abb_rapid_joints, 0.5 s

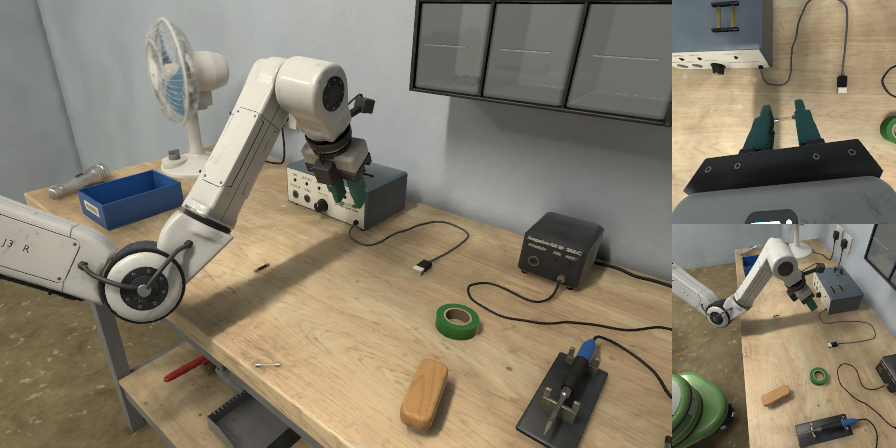R joints 86 52 -24 95 37 -112 173, 563 -605 1013, 40 -27 -88, -57 -82 -1, 31. Torso joints 380. Camera -137 -534 1312, 89 -6 -45, -6 -100 0
MoveAbsJ [85.9,52.3,-24.1,94.7,36.6,-111.9,172.5], vmax, fine, tool0;
g_MoveTo 31.2;
Set_torso [380.3];

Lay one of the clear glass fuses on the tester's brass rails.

MoveAbsJ [61.0,57.4,-5.4,81.5,12.5,-108.5,172.6], vmax, fine, tool0;
g_MoveTo 24.7;
